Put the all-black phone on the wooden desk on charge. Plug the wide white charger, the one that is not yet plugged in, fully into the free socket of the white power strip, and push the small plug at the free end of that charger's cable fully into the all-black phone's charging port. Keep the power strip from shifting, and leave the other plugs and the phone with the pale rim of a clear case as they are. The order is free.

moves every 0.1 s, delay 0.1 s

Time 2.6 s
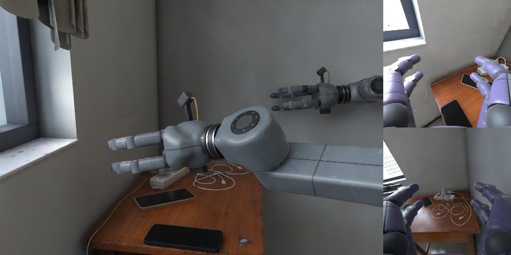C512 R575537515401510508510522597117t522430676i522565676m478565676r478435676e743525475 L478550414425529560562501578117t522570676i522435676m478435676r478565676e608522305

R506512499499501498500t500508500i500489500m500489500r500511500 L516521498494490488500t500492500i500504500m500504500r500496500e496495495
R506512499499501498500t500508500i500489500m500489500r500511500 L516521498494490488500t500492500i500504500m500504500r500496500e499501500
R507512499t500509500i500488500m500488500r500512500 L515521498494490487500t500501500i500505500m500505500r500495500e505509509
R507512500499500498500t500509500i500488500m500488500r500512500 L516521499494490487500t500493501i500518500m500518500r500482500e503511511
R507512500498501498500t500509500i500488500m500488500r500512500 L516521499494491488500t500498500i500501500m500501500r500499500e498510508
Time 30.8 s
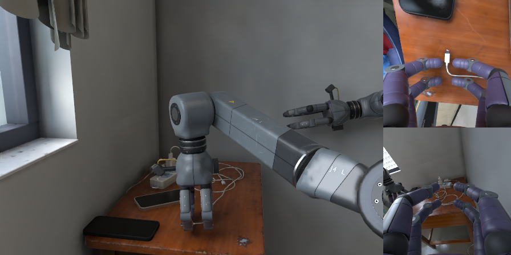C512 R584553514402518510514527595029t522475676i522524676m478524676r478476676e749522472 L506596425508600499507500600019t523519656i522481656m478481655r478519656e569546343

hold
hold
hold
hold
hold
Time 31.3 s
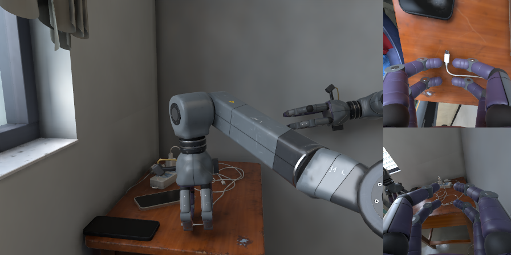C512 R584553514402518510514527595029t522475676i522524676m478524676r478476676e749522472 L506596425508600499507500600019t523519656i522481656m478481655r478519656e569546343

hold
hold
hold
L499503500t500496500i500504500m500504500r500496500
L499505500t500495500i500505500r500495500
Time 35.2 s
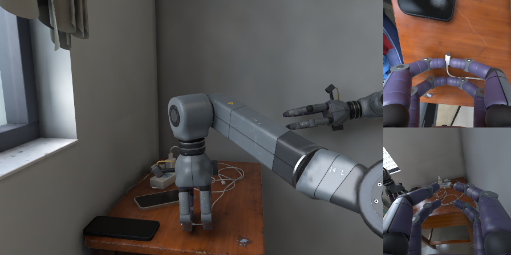C512 R584553514402518510514527595029t522475676i522524676m478524676r478476676e749522472 L506597425508600499507500600004t523512656i522489655m478492656r478509656e569546343

Lr500496497
hold
Lt499496498
hold
L500502500
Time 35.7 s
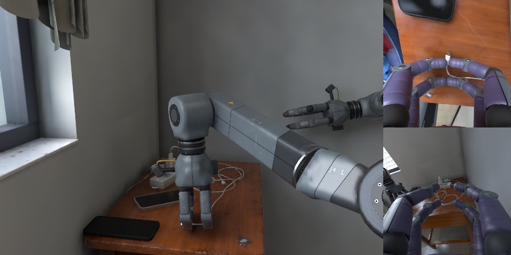C512 R584553514402518510514527595029t522475676i522524676m478524676r478476676e749522472 L506597425508600499507500600001t522511656i522491655m478493655r478508655e569546343

L500503500
L500504500
L500504500500500500500
Li500502501
hold
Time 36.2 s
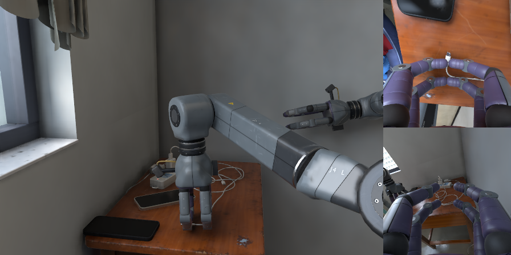C512 R584553514402518510514527595029t522475676i522524676m478524676r478476676e749522472 L506597425507600499507500600000t522511656i522492653m478493655r478508655e569546343

L500503499i500503501
hold
hold
L500500500t501497498i500501501m500502499r500498499
L500498500t501500499i500497502m500498500r500502500
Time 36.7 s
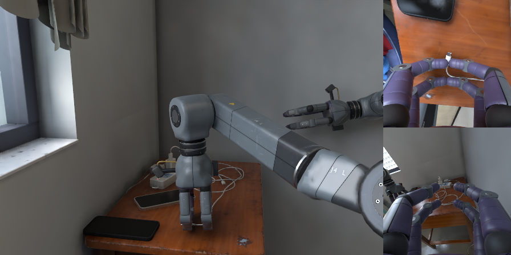C512 R584553514402518510514527595029t522475676i522524676m478524676r478476676e749522472 L506597425507600499507500600000t522512657i522493653m478493655r478508655e569546343

Lt500503499i500493502m500493500r500506501
Lt500504500i500492502m500492501r500507501
Lt500504500i500493502
Li500497501
Lm500499500
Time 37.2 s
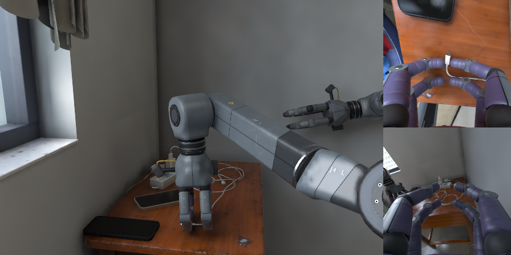C512 R584553514402518510514527595029t522475676i522524676m478524676r478476676e749522472 L506597425508600499507500600012t522516656i522485656m478485656r478515656e569546343

hold
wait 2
L500499498
L500499496
L500501497
L500502498
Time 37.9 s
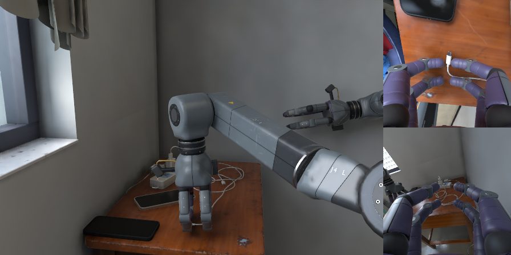C512 R584553514402518510514527595029t522475676i522524676m478524676r478476676e749522472 L506597424508600499507500600013t522516656i522484656m478484656r478515656e570546342

L500502499
L500502500
L500503501
hold
L500501501
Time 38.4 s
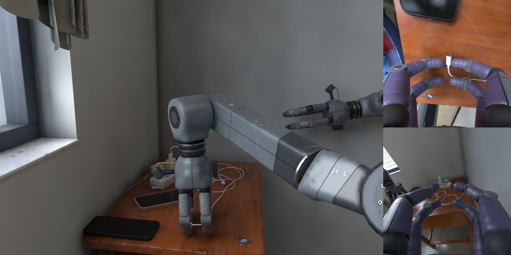C512 R584553514402518510514527595029t522475676i522524676m478524676r478476676e749522472 L506598424508600499507500600013t522516656i522484656m478484656r478515656e570546342

hold
hold
hold
hold
L501497499506500500500
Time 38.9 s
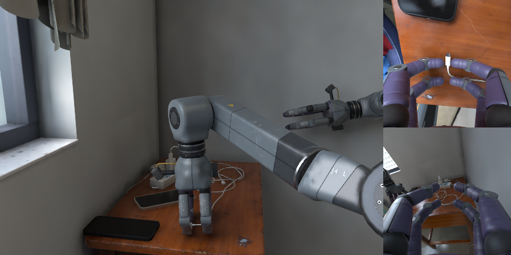C512 R584553514402518510514527595029t522475676i522524676m478524676r478476676e749522472 L505598424508600499507500600013t522516656i522484656m478484656r478515656e570546342

L501494498511500499500e513499488
L500494496512500499500
L499496495512500499500
L500500495508500499500
L500502496504500500500
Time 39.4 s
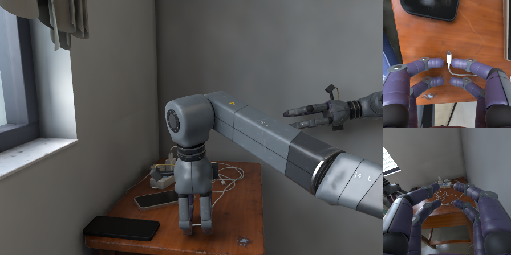C512 R584553514402518510514527595029t522475676i522524676m478524676r478476676e749522472 L506596423509598519507480598013t522516656i522484656m478484656r478515656e578545337

L500503499
L500503501
L500502502
L500501501
hold
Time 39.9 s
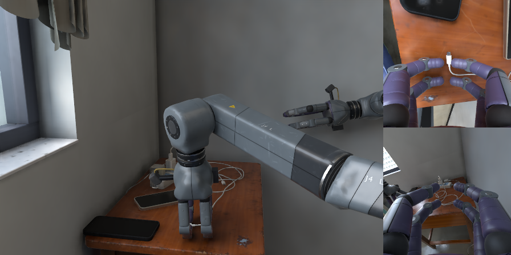C512 R584553514402518510514527595029t522475676i522524676m478524676r478476676e749522472 L506597423509598520507479598013t522516656i522484656m478484656r478515656e579546337

L500500500
hold
hold
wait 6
L500500501
L500500502
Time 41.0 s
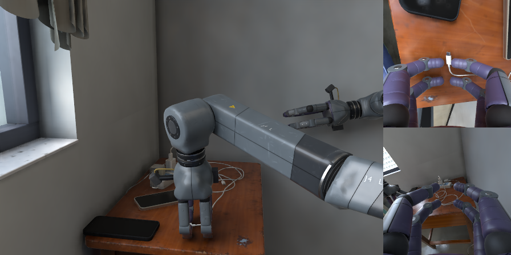C512 R584553514402518510514527595029t522475676i522524676m478524676r478476676e749522472 L506597423509598520507479598013t522516656i522484656m478484656r478515656e578546337

L500500504
L500501505
hold
hold
hold
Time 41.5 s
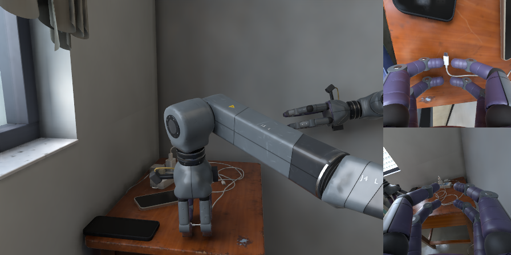C512 R584553514402518510514527595029t522475676i522524676m478524676r478476676e749522472 L506597424509598520507479598013t522516656i522484656m478484656r478515656e578546338

Lt500494500i500505500m500505500r500495500
hold
Li500505500m500505500r500495500
Lt500501500i500500499m500505500r500495500
Lm500505500r500495500
Lt500499499i500503499m500501499r500499499
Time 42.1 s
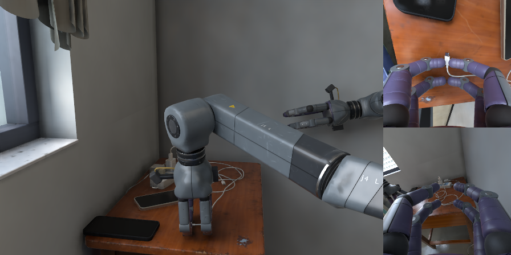C512 R584553514402518510514527595029t522475676i522524676m478524676r478476676e749522472 L506597424509598520507479598006t522512656i522487656m478491656r478509656e578546338

Lt500497498i500505498m500503497r500497497
Lt500496498i500507497m500504496r500496496
Lt500496498i500507497m500505497r500495497
Li500508496r500495497
Lt500496498i500509495m500505497r500495497
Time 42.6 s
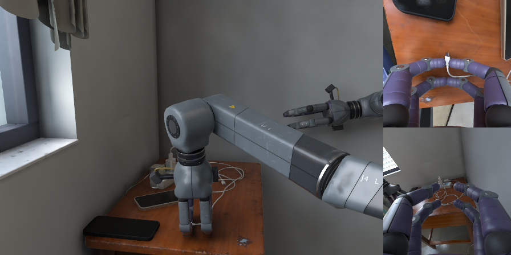C512 R584553514402518510514527595029t522475676i522524676m478524676r478476676e749522472 L506597424509598520507479598004t522511655i522488656m478492654r478508654e578546338

hold
hold
L500499501499500500500
L500498500498500500500
L498497498496501500500
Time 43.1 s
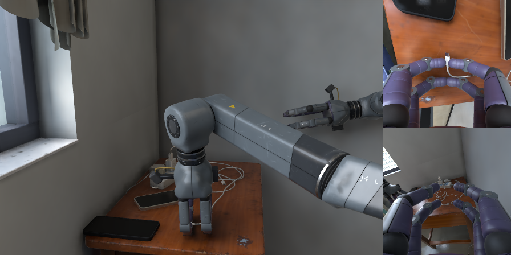C512 R584553514402518510514527595029t522475676i522524676m478524676r478476676e749522472 L506597425509598519507481598004t522511655i522488656m478492654r478507654e577546338

L495496496494502501500
L491496492492504501500
L488497488491505501500
L487499487490505501500
L486499488490505501500
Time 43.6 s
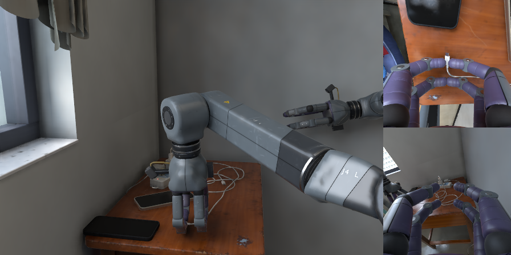C512 R584553514402518510514527595029t522475676i522524676m478524676r478476676e749522472 L501596420508600505513494599003t522511655i522488656m478492654r478507654e568544339

L487500490490504501500t500497500i500510494e478493500
L489501494491503501500
L490502498491502502500
L491503500492501502500
L494502501494500501500
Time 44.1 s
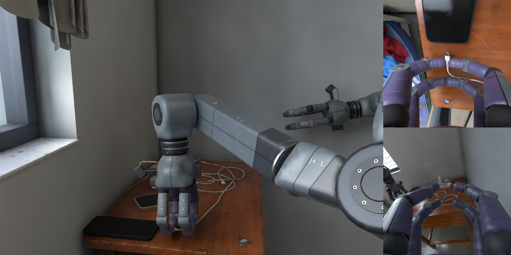C512 R584553514402518510514527595029t522475676i522524676m478524676r478476676e749522471 L495596416505599486519513597003t522511655i522488657m478492654r478507654e558541341

L496501501497500501500
hold
hold
hold
hold
hold
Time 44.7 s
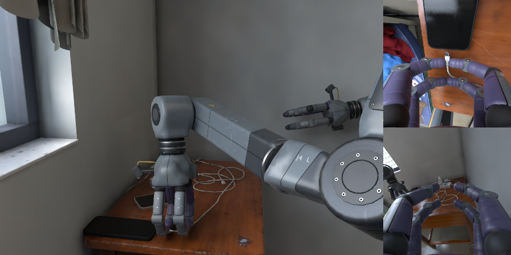C512 R584553514402518510514527595029t522475676i522524676m478524676r478476676e749522471 L493597416504598482519517597003t522511655i522488657m478492654r478507654e557541342

L500500500505500499500t500498499i500509493m500504498r500496498
L500500500510501498500t500498500i500508494m500503499r500497499
L501500498511501497500t500499500
L501501499509500498500i500507495
L500502499505500499500m500502499r500498499
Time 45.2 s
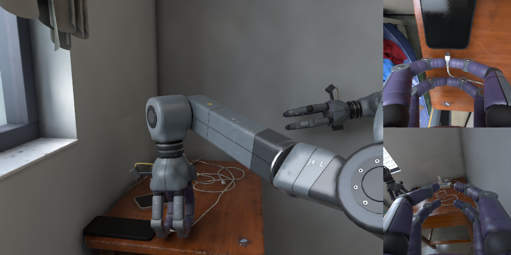C512 R584553513402518510514527595029t522475676i522524676m478524676r478476676e749522472 L494597416507600497520502598004t522512656i522489656m478492655r478508655e562542339

L499502500i500506496
L500503500
L500503500
L501503500
L501504500
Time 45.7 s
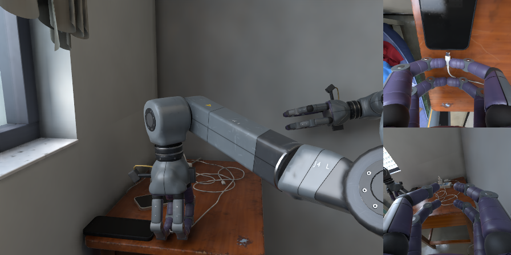C512 R584553514402518510514527595029t522475676i522524676m478524676r478476676e749522472 L493598416507600498521500598004t522512656i522489656m478492655r478508655e562542339

Li500505497
hold
hold
L500502499499500499500t500497499i500506496m500503498r500497498
L500501499498500500500i500507496m500504498r500496498
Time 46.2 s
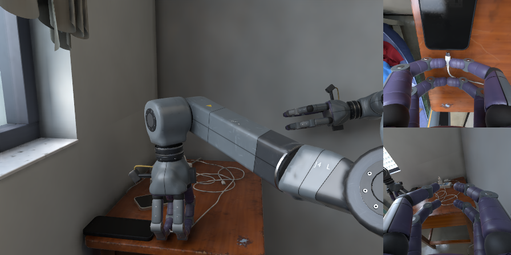C512 R584553514402518510514527595029t522475676i522524676m478524676r478476676e749522472 L493598416507600498521501598004t522512656i522489655m478492655r478508655e562542339

L500500499497501500500
L499499499496501500500
L498498500493501501500
L498499501491501502500
L498500501490500502500
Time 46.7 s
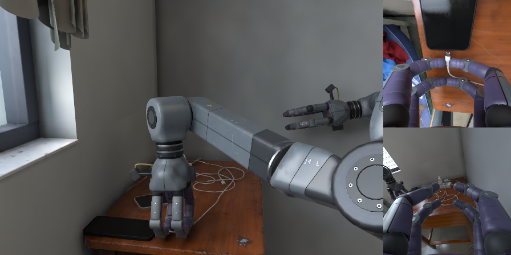C512 R584553514402518510514527595029t522475676i522524676m478524676r478476676e749522471 L493597415505599487522512597004t522512656i522489656m478492655r478508655e558541341

L498500501492500501500
L499500501495500501500
hold
hold
hold
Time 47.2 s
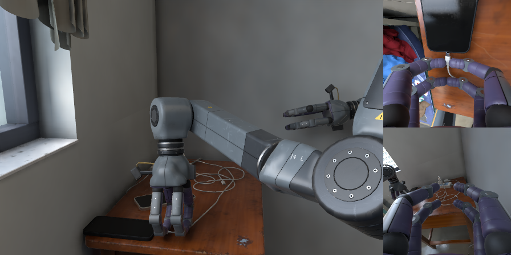C512 R584553514402518510514527595029t522475676i522524676m478524676r478476676e749522471 L492598416504598479522520596004t522512656i522489656m478492655r478508655e555541344

L500500500
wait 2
L499500500
L498499500e497497499
L498499500e497497499
L498500501e498499500
L498500501
L497500501
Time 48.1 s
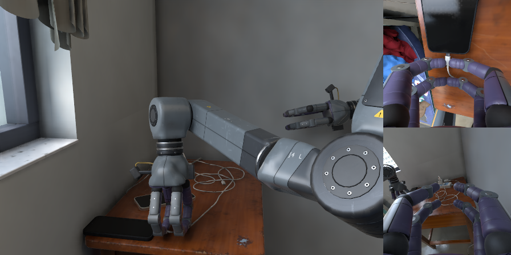C512 R584553514402518510514527595029t522475676i522524676m478524676r478476676e749522472 L492598416504598479522520596004t522512656i522489656m478492655r478508655e554540344

L496499501
L496499501
L496500501
L496500501
hold
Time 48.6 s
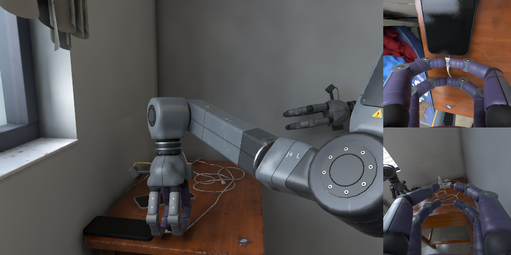C512 R584553514402518510514527595029t522475676i522524676m478524676r478476676e749522472 L491598416504598479522520596004t522512656i522489656m478492655r478508655e553540344

hold
hold
hold
hold
L500499500
L502499499
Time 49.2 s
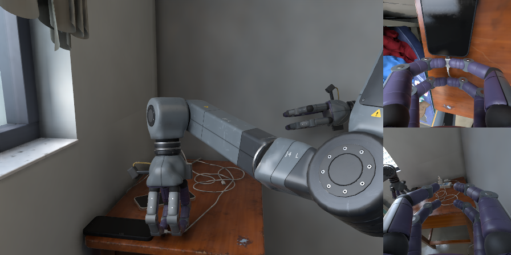C512 R584553514402518510514527595029t522475676i522524676m478524676r478476676e749522472 L490598416504598479522520596004t522512656i522489656m478492655r478508655e553540344

L504499498501500500500
L506499496502500499500
L506499491505499499500
L504499487508498499500
L501499485509499498500
